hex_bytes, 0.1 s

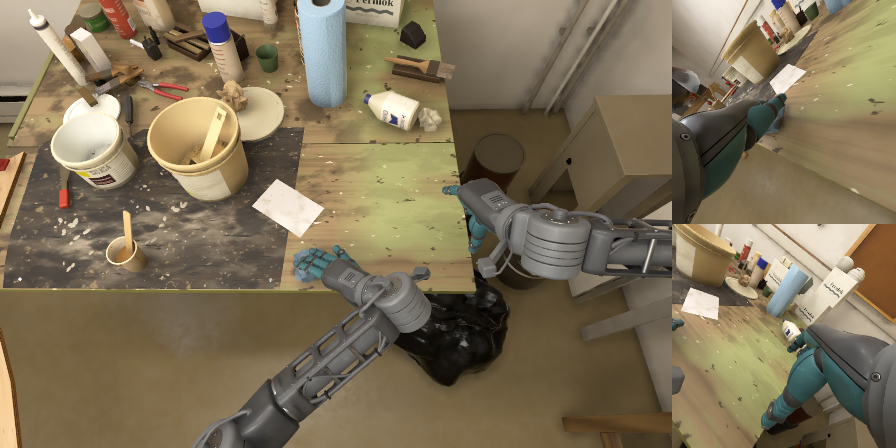R 203 649 341, -7 98 20, -33 -21 92, 72, tips 15 -13 123, 15 106 124, 6 43 74, -10 40 66. L -18 796 259, -16 99 2, 74 13 -66, 23, tips 56 -104 75, 26 -141 100, 4 -143 112, -18 -145 97. Base. Camera 1587, -3 89 46, 100 4 0

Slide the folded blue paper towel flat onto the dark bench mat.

8008008008008008004008008008008008008008008008008008008007D27F578D810809849C278008008008008008008027D87DB800800800800800800
